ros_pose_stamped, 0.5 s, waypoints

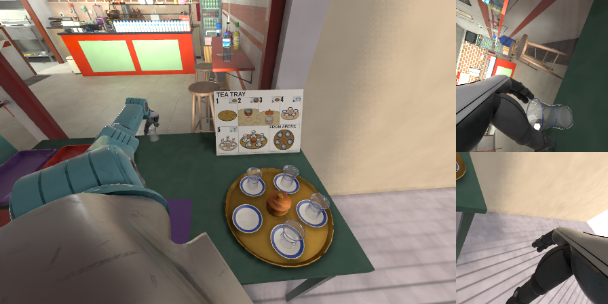R 383 -277 111, 0 0 -100, 100 0 0, 96, tips 15 -12 123, 21 106 124, 4 106 125. L 247 891 84, -24 33 -91, -74 -67 -5, 79, tips 15 -1 125, 21 -94 126, 4 -96 126. Base. Head 52 42. Camera 112 66 572, 46 59 -67, 79 -62 0
right_pose: {position: {x: 0.3827, y: -0.2766, z: 0.1107}, orientation: {x: 0.707, y: 0.707, z: 0.000, w: 0.000}}
right_gripper: {position: 0.0960}
right_thumb: {thumb_x: 0.0150, thumb_y: -0.0119, thumb_z: 0.1231}
right_index: {index_x: 0.0212, index_y: 0.1056, index_z: 0.1243}
right_middle: {middle_x: 0.0040, middle_y: 0.1062, middle_z: 0.1253}
left_pose: {position: {x: 0.2468, y: 0.8909, z: 0.0843}, orientation: {x: -0.895, y: 0.394, z: 0.180, w: 0.107}}
left_gripper: {position: 0.0786}
left_thumb: {thumb_x: 0.0150, thumb_y: -0.0011, thumb_z: 0.1249}
left_index: {index_x: 0.0208, index_y: -0.0936, index_z: 0.1259}
left_middle: {middle_x: 0.0039, middle_y: -0.0958, middle_z: 0.1255}
base: {forward: 0.0000, left: 0.0000, turn_left: 0.000}
head: {pan: 0.908, tilt: 0.733}

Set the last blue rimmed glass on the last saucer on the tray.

right_pose: {position: {x: 0.3829, y: -0.2767, z: 0.1103}, orientation: {x: 0.707, y: 0.707, z: 0.000, w: 0.000}}
left_pose: {position: {x: 0.2466, y: 0.8903, z: 0.0755}, orientation: {x: -0.894, y: 0.398, z: 0.175, w: 0.108}}
left_gripper: {position: 0.0733}
left_thumb: {thumb_x: 0.0150, thumb_y: -0.0064, thumb_z: 0.1246}
left_index: {index_x: 0.0207, index_y: -0.0915, index_z: 0.1255}
left_middle: {middle_x: 0.0039, middle_y: -0.0930, middle_z: 0.1255}
base: {forward: 0.0000, left: 0.0001, turn_left: 0.000}
